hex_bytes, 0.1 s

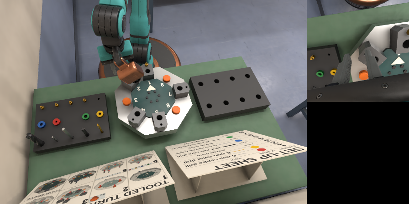R -114 626 472, 1 100 0, 95 -1 30, 28. Camera 777, 2 88 47, 100 -3 0

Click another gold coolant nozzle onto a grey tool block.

7CE6D5838800800800BE7
